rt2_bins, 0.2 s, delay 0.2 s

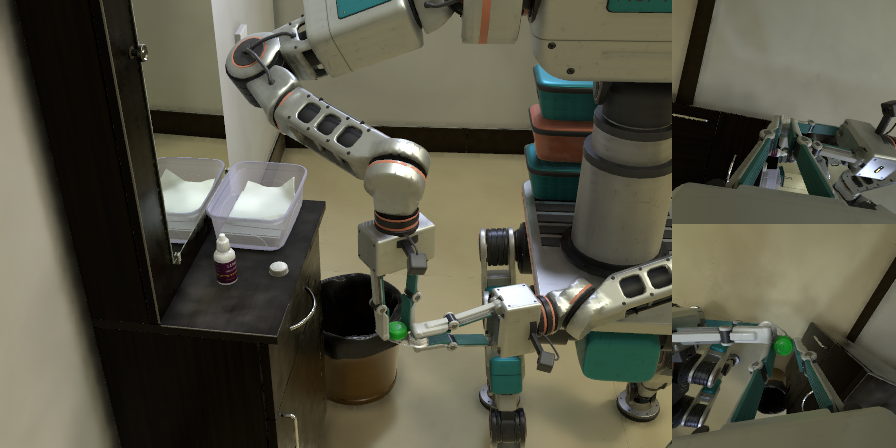R 376 -392 41, 0 0 -100, 56 -83 0, 32. L 386 -349 23, 34 -94 0, 0 0 100, 13. Camera 1382 -346 864, -84 -11 -54, -11 99 -3

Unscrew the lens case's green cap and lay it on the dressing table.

0 129 127 128 128 128 196 204 128 128 128 128 128 128 255
